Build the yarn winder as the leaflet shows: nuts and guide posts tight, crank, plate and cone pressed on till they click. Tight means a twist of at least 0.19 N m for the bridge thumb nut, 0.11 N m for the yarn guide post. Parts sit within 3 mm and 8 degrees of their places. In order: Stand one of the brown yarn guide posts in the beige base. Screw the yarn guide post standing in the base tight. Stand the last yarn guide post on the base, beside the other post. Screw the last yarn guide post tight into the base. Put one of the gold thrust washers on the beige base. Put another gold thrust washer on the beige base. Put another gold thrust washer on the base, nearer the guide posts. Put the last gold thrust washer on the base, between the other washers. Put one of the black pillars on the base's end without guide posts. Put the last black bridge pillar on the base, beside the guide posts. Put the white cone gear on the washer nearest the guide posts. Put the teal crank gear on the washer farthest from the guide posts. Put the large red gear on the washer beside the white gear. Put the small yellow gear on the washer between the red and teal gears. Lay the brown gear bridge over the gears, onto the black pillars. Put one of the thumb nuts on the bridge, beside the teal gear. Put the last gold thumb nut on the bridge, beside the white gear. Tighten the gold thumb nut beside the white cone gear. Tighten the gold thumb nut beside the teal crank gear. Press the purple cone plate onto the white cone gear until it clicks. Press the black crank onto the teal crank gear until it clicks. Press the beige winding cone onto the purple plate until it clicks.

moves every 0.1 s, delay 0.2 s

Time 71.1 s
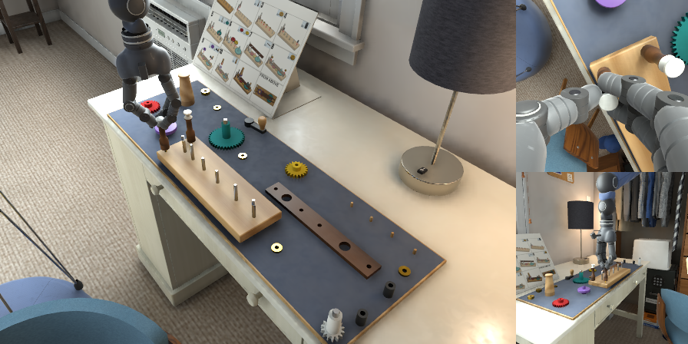C541 R442639454504600496598497519000t500489676i515505677m485516678e481496376

R499505501e501505501
R498503501e502506499
R499501499t500505498i500499500m500495498
Rt500506498m500494498
Rt500507497i500498499
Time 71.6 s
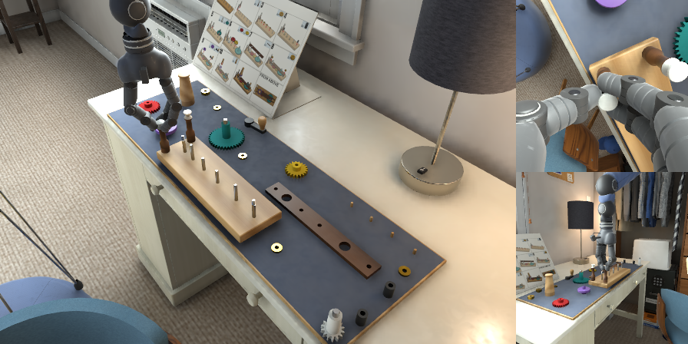C541 R442641454504600496598496519000t500488676i515505676m485515678e481497377

R499500500
R499494500
R499488499
R500488498500500499500
R500492498
hold
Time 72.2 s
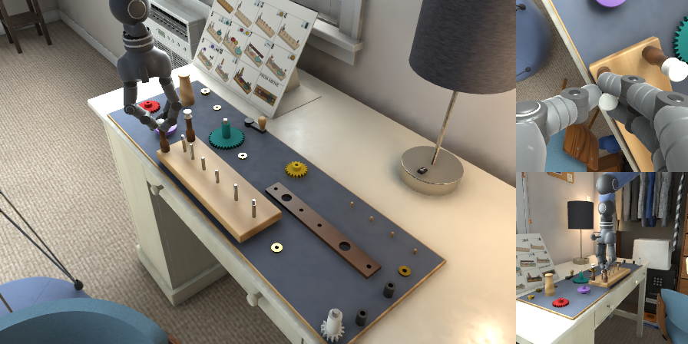C541 R443639454504600496598496519000t500489676i515505676m485516679e480495375

hold
hold
hold
hold
R498500500
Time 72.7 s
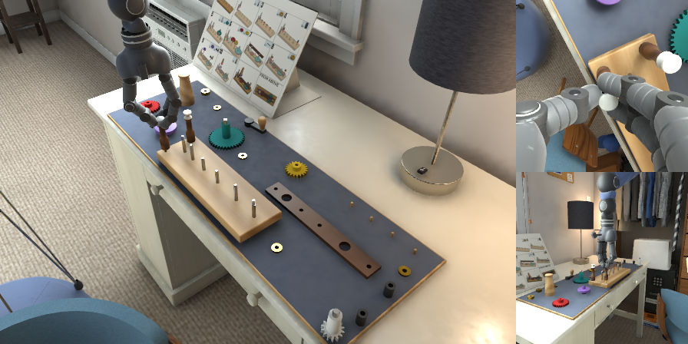C541 R443638454505600496598496519000t500489676i515505676m485516679e480495375

R498502500
R498503500
R499503501
R499504501
R499506501
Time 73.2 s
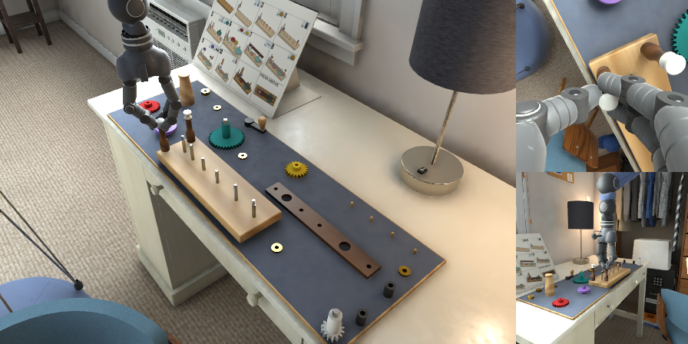C541 R443639453505600496598496519000t500489676i515504676m485516678e481496375

R499507501
hold
R499506500t500503499i500501501m500496499
hold
R499505500
R499499500
